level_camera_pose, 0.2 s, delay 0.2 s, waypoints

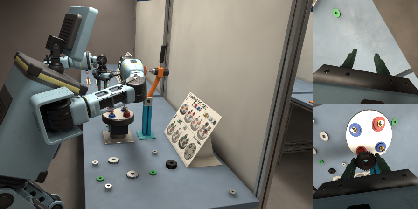R -144 478 1464, -1 100 -1, -27 0 96, 55. L -341 526 1795, 0 100 0, -79 0 61, 52. Base. Camera 719, 2 32 95, 100 -6 0
R464620616499600499473500596055 L415632699500600500421500561052 B500500500

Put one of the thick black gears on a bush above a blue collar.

R460620629500600500474500597045 L415631699500600500422500562052
